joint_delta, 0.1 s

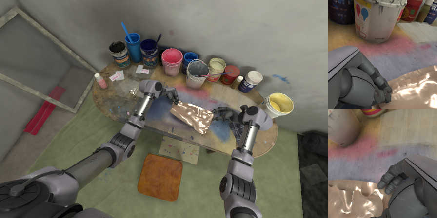R joints 35 1 64 42 -86 27, 596 -116 548, -39 76 -52, 85 7 -53, 50, tips 15 14 125, 23 79 125, 5 79 125, -11 40 66, -27 37 60. L joints 27 0 73 40 -73 11, 600 115 525, -22 -69 -69, -97 11 20, 0, tips 14 -41 125, 21 -51 126, 5 -46 125, -12 -43 56, -28 -40 51. Torso joints 157. Base. Camera 215 26 1248, 38 18 -91, 42 -91 0

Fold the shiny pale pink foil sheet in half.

R501529539528479505499t500500499i500500501m500500500r500500500l499500500 L497500498501501499500t503476490i499514495m500508496r500500500l500500500 B500500500
